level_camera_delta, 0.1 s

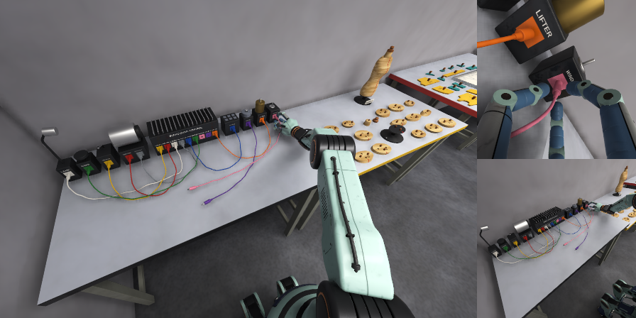R 225 632 862, -40 19 90, 73 -53 44, 25, tips 0 -19 147, 20 12 147, -17 10 147. Base. Camera 681, 0 75 67, 100 0 0

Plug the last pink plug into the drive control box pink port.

R503480492498500500501t500499500i501501500m500500500
